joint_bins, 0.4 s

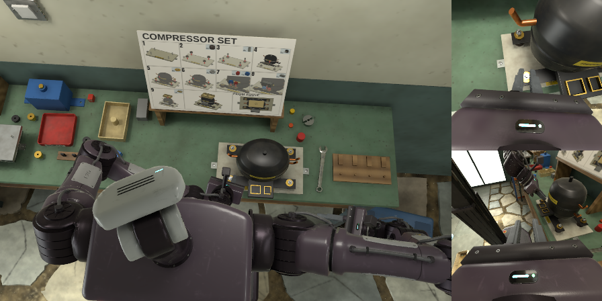R joints 22 110 -97 107 6 67 -157, 174 -368 190, 19 90 -40, 98 -21 0, 24. L joints 47 10 -116 100 12 -79 -87, 328 -103 58, 63 -16 -76, -25 -97 0, 12. Torso joints 881. Base. Camera -10 -103 1339, 32 2 -95, 5 -100 0

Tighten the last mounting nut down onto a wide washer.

128 128 128 128 128 128 128 56 142 150 123 143 116 177 97 0 128 128 128 128
